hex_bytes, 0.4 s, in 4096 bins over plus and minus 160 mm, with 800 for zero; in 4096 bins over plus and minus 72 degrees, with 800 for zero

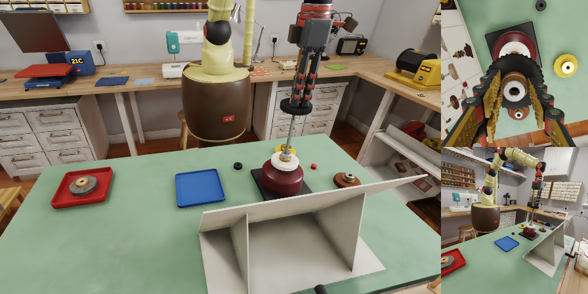R 203 228 565, 0 100 0, 1 0 100, 35. Base. Camera 547, 0 57 82, 100 0 0

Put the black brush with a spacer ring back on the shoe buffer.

7F77FE877800800800CE5800800800
